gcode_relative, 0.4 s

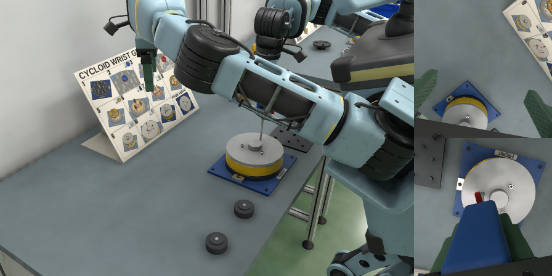R 390 -18 217, 1 1 -100, -44 90 0, 42. L 618 188 302, 0 0 -100, 60 -80 0, 110. Base. Camera 12 855 688, 46 -70 -54, -84 -54 0

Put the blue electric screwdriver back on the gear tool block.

T1 G91 G1 X0.4 Y-0.7 Z22.7 A0.0 B0.0 C0.0 S31.9
